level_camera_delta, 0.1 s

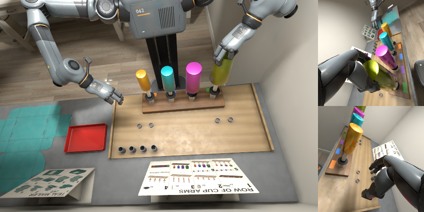R -314 673 382, 1 100 0, 91 -1 -42, 68, tips 17 4 123, 27 89 125, 6 89 125, -13 41 67. L 196 566 478, 0 100 -2, 82 1 58, 64, tips 17 -7 124, 27 -88 125, 6 -86 124, -13 -42 57. Base. Camera 948, -12 89 43, 99 14 0

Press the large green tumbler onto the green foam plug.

R500500500500500500501t500499500i500500500m500500500r500500499 L500534500500500500485t503467495i499517499m500516497r500501500 B500500500
